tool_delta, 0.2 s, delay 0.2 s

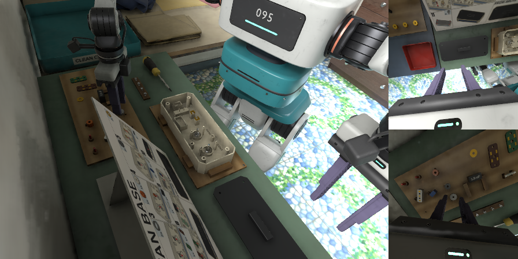R -181 547 578, 0 100 0, 8 0 100, 38. L 273 394 193, 0 100 0, -48 0 88, 50. Base. Camera 583, 7 74 67, 100 -9 0

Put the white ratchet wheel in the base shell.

R500500503500500500497 L500500500
